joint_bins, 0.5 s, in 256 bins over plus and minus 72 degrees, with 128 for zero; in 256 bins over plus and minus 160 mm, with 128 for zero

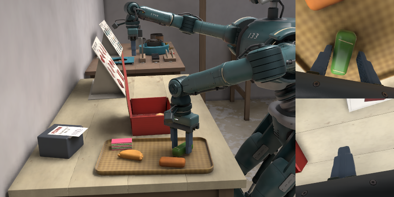R joints 101 47 -81 64 -91 108 -161, 550 -374 231, 0 0 -100, -3 -100 0, 0. L joints 104 57 -121 111 -89 69 -85, 419 268 22, 0 0 -100, 68 -73 0, 48. Torso joints 325. Base. Camera 579 1367 538, -5 -95 -30, -100 6 -4

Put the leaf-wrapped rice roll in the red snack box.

128 128 128 128 128 128 128 0 128 128 128 128 128 128 128 96 128 128 128 128
